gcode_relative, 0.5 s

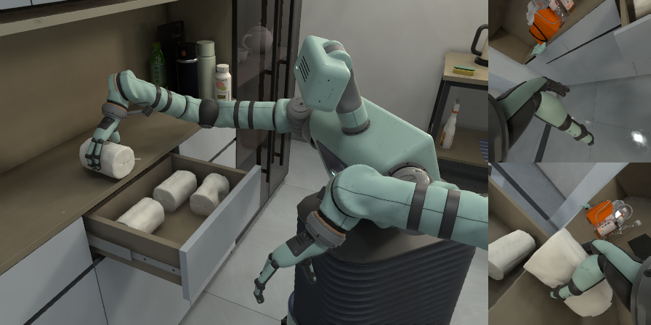R 739 -244 859, 6 6 -100, 73 68 8, 62, tips 12 0 105, 18 75 105, 4 76 105. L 479 300 860, -1 0 -100, -100 0 1, 81, tips 13 10 103, 18 -89 104, 3 -89 105. Camera 715 721 1367, -30 -82 -49, -94 34 1

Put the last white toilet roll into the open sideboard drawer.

T1 G91 G1 X-3.6 Y3.9 Z24.6 A-0.1 B-0.5 C-0.5 S48.4
T1 M100 (thumb) 0.0 -1.2 -0.4
